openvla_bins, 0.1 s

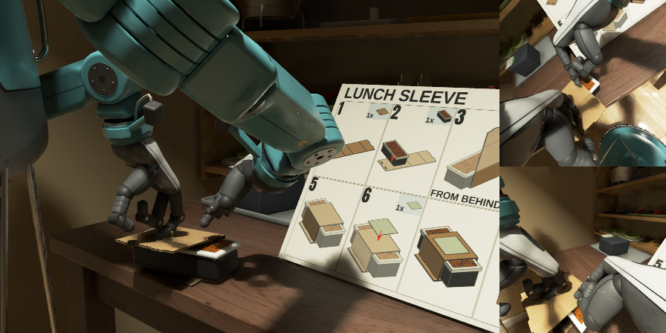R -58 77 795, -63 75 20, 8 -19 98, 0, tips 21 44 80, 17 48 125, 6 44 74. L -146 97 759, -23 96 -17, -52 -27 -81, 30, tips 16 -18 106, 16 -82 106, 6 -43 74. Base. Camera 310, -1 -98 -19

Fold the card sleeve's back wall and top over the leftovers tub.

127 132 129 128 128 128 0 128 128 128 128 128 128 128 128 128 128 122 127 128 128 128 73 128 128 128 128 129 129 128 128 128 128 128 128
